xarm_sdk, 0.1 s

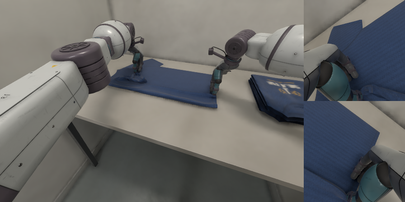R 811 -337 857, -33 11 -94, 88 -32 -34, 34, tips 21 31 153, 30 85 155, 6 85 154. L 1062 104 859, -24 9 -97, -91 33 26, 33, tips 21 -31 153, 30 -85 155, 6 -85 154. Base. Head 0 40. Camera 262 0 1242, 77 0 -64, 0 -100 0
right.set_servo_cartesian([811.3, -337.4, 856.9, -159.8, 0.2, 70.1])
right.set_gripper_position(240)
right.move_thumb(21.1, 31.2, 153.1)
right.move_index(29.6, 85.2, 154.6)
right.move_middle(5.8, 85.2, 154.2)
left.set_servo_cartesian([1062.3, 104.1, 859.2, 165.0, 0.2, -109.9])
left.set_gripper_position(238)
left.move_thumb(20.8, -31.3, 153.4)
left.move_index(29.9, -84.7, 154.7)
left.move_middle(5.7, -85.4, 154.3)
base.move(0.0, 0.0, 0.0)
head.move(0.1, 40.0)

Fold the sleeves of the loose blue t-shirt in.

right.set_servo_cartesian([811.5, -337.4, 858.8, -160.3, 0.1, 70.1])
right.set_gripper_position(241)
right.move_thumb(21.3, 31.0, 153.1)
right.move_index(29.6, 85.3, 154.6)
right.move_middle(5.8, 85.3, 154.2)
left.set_servo_cartesian([1063.3, 105.1, 861.2, 165.0, 0.2, -109.9])
left.set_gripper_position(240)
left.move_thumb(20.9, -31.0, 153.4)
left.move_index(29.9, -84.8, 154.7)
left.move_middle(5.8, -85.5, 154.3)
base.move(-0.1, -0.1, 0.0)
